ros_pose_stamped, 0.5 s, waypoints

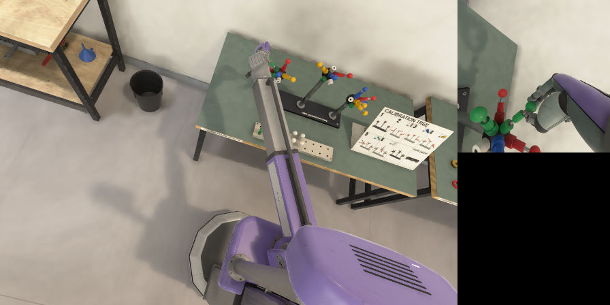R 895 322 1005, 48 -63 -62, 78 63 -3, 16, tips 14 32 122, 23 64 123, 7 63 123, -8 29 64, -17 31 56. Base. Camera -45 424 1960, 38 -7 -92, 31 -93 20
pose: {position: {x: 0.8950, y: 0.3215, z: 1.0048}, orientation: {x: 0.382, y: 0.814, z: -0.203, w: 0.388}}
gripper: {position: 0.0161}
thumb: {thumb_x: 0.0141, thumb_y: 0.0320, thumb_z: 0.1216}
index: {index_x: 0.0233, index_y: 0.0635, index_z: 0.1230}
middle: {middle_x: 0.0066, middle_y: 0.0627, middle_z: 0.1229}
ring: {ring_x: -0.0076, ring_y: 0.0290, ring_z: 0.0642}
little: {little_x: -0.0167, little_y: 0.0312, little_z: 0.0565}
base: {forward: 0.0000, left: 0.0000, turn_left: 0.000}

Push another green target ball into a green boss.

pose: {position: {x: 0.8954, y: 0.3168, z: 1.0015}, orientation: {x: 0.382, y: 0.814, z: -0.203, w: 0.388}}
gripper: {position: 0.0006}
thumb: {thumb_x: 0.0180, thumb_y: 0.0611, thumb_z: 0.1076}
index: {index_x: 0.0204, index_y: 0.0437, index_z: 0.1168}
middle: {middle_x: 0.0054, middle_y: 0.0469, middle_z: 0.1157}
ring: {ring_x: -0.0078, ring_y: 0.0292, ring_z: 0.0628}
little: {little_x: -0.0162, little_y: 0.0312, little_z: 0.0573}
